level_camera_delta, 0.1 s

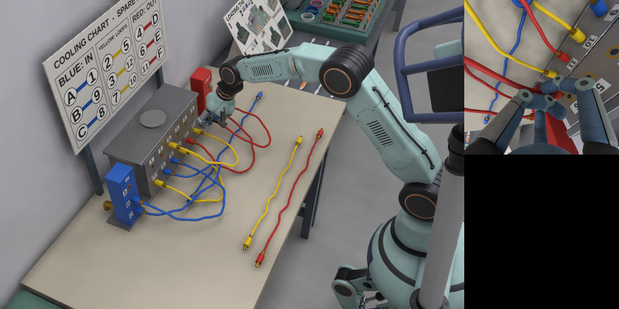R -79 1041 1140, -33 93 15, -84 -36 39, 16, tips 0 28 102, 9 2 127, -10 2 127. Base. Camera 2014, -1 72 69, 100 1 0

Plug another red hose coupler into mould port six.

R500500500500500500497t500500499i482499487m518500487
